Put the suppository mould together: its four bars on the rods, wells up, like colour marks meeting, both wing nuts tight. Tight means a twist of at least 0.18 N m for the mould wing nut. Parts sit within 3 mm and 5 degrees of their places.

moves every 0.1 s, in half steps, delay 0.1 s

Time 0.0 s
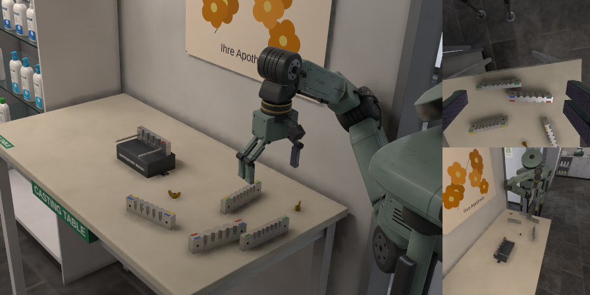C525 R532644525500600500415500447120e590627578

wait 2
B499502498
B498504496
B498507494
B497509492
B497511490
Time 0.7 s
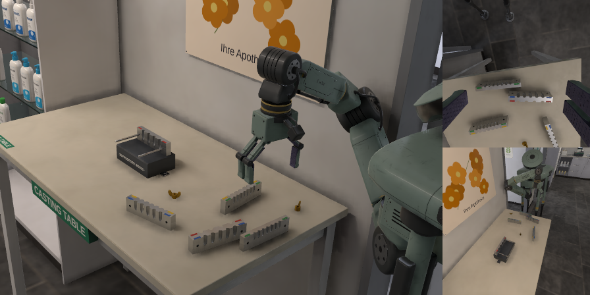C525 R531644524500600500415500448120e590627577

B496513488
B495515487
B494518485
B493520483
B493522481
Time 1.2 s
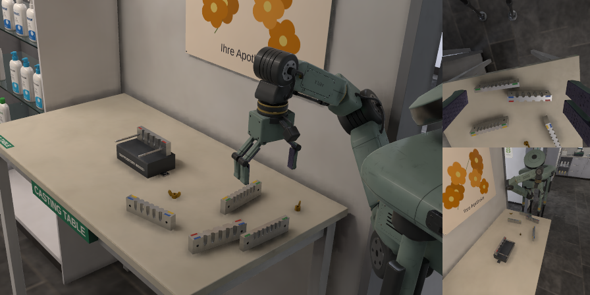C525 R529644523500600500412500452120e590627574

B492523479
B492525477
B491527475
B491529474
B490532472
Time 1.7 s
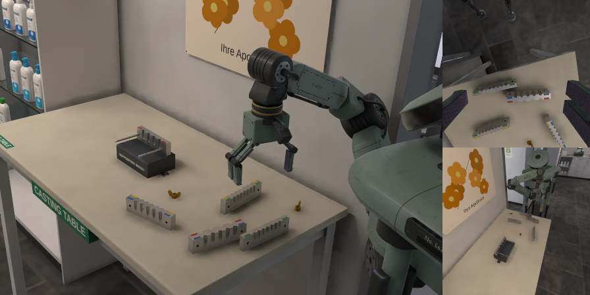C525 R526644521500600500409500459120e591627567

B490533471
B489534470
B489536468
B488538467
B488539465
